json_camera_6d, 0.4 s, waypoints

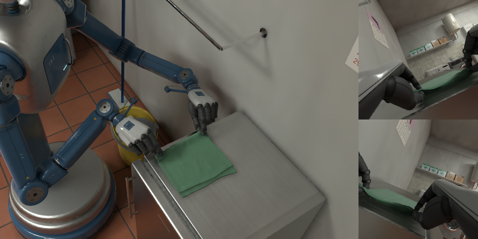R -87 136 1595, 58 75 33, 44 5 -90, 0, tips 23 58 174, 23 80 177, 10 64 89, -15 61 80, -31 59 73. L 96 53 1685, 10 100 0, -41 4 91, 0, tips 23 -58 174, 23 -81 177, 10 -64 89, -14 -61 79, -31 -60 72. Camera 2176, 4 -66 -75
{"right": {"position": [-0.087, 0.136, 1.595], "rotation": [0.691, -0.659, 0.297, 0.438, 0.055, -0.897], "gripper": 0.000, "thumb": [0.023, 0.058, 0.174], "index": [0.023, 0.080, 0.177], "middle": [0.010, 0.064, 0.089], "ring": [-0.015, 0.061, 0.080], "little": [-0.031, 0.059, 0.073]}, "left": {"position": [0.096, 0.053, 1.685], "rotation": [-0.908, 0.089, -0.410, -0.407, 0.043, 0.912], "gripper": 0.000, "thumb": [0.023, -0.058, 0.174], "index": [0.023, -0.081, 0.177], "middle": [0.010, -0.064, 0.089], "ring": [-0.014, -0.061, 0.079], "little": [-0.031, -0.060, 0.072]}}

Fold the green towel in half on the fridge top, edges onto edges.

{"right": {"position": [-0.087, 0.135, 1.596], "rotation": [0.692, -0.658, 0.297, 0.440, 0.058, -0.896], "gripper": 0.000, "thumb": [0.024, 0.078, 0.167], "index": [0.027, 0.058, 0.168], "middle": [0.010, 0.064, 0.090], "ring": [-0.015, 0.061, 0.079], "little": [-0.030, 0.059, 0.073]}, "left": {"position": [0.095, 0.053, 1.686], "rotation": [-0.909, 0.085, -0.409, -0.407, 0.040, 0.913], "gripper": 0.000, "thumb": [0.024, -0.078, 0.166], "index": [0.026, -0.059, 0.168], "middle": [0.009, -0.064, 0.089], "ring": [-0.014, -0.061, 0.080], "little": [-0.031, -0.060, 0.072]}}
